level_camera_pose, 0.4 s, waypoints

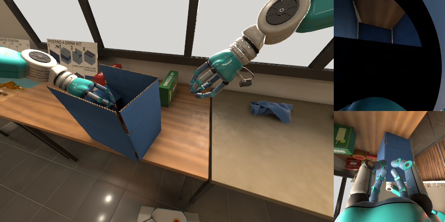R 91 193 292, -61 79 4, -61 -44 -66, 17, tips 0 -16 124, 14 0 123, 0 14 123, -14 0 123. L -211 270 316, 77 64 -4, -41 54 74, 9, tips 0 11 123, 11 0 123, 0 -11 123, -11 0 123. Base. Head 6 44. Camera 438, 0 69 72, 100 0 0
R523548323439579504439456434017t500500500i500500500m500500500r500500500 L447568329577564496459554574009t500500500i500500500m500500500r500500500 B500500500 E500500

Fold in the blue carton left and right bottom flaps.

R518540323455589506425466443055t500481500i520500500m500520500r480500500 L447568329577564495459554574009t500500499
